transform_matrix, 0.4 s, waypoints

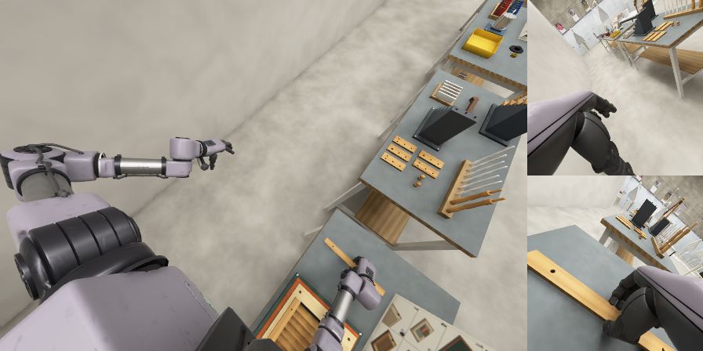R 457 -324 -3, 1 0 -100, 100 -4 1, 23, tips 15 25 124, 22 64 125, 5 64 125, -11 40 64, -27 38 58. L 361 437 259, 0 0 -100, -100 0 0, 96, tips 15 12 123, 26 -105 124, 5 -106 125, -16 -106 122, -40 -102 103. Base. Camera 204 40 954, 30 27 -92, 67 -74 0
right matrix: 0.043 0.999 0.009 0.457 0.999 -0.043 0.001 -0.324 0.001 0.009 -1.000 -0.003; gripper: 0.023; thumb: 0.015 0.025 0.124; index: 0.022 0.064 0.125; middle: 0.005 0.064 0.125; ring: -0.011 0.040 0.064; little: -0.027 0.038 0.058
left matrix: 0.000 -1.000 0.000 0.361 -1.000 0.000 0.000 0.437 0.000 0.000 -1.000 0.259; gripper: 0.096; thumb: 0.015 0.012 0.123; index: 0.026 -0.105 0.124; middle: 0.005 -0.106 0.125; ring: -0.016 -0.106 0.122; little: -0.040 -0.102 0.103
base: 0.000 0.000 0.000

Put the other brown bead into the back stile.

right matrix: 0.041 0.999 0.018 0.457 0.999 -0.041 -0.006 -0.323 -0.005 0.018 -1.000 0.042; gripper: 0.008; thumb: 0.017 0.045 0.119; index: 0.021 0.057 0.123; middle: 0.005 0.057 0.122; ring: -0.011 0.040 0.059; little: -0.027 0.038 0.055
left matrix: 0.000 -1.000 0.000 0.361 -1.000 0.000 0.000 0.437 0.000 0.000 -1.000 0.260
